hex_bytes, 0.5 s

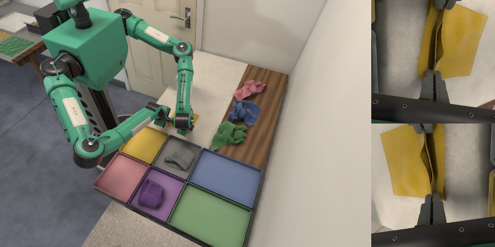R -98 983 787, 28 88 39, -33 47 -82, 2. L 10 987 738, 11 88 47, 42 -47 78, 2. Base. Camera 1013, 0 79 61, 100 0 0

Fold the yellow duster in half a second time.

7FD8217CE800800800CF08057E67D2800800800C79800800800
